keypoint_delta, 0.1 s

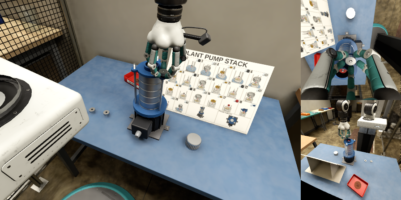R 50 271 431, 0 100 0, -98 0 -20, 33, tips 0 -24 146, 23 -7 147, 14 20 146, -14 20 146, -24 -7 146. Base. Camera 584, 2 68 73, 100 -3 0

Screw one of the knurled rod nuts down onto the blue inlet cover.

R500503500491499510508499488t500500500i500500500m500500500r500500500l500500500 B500500500
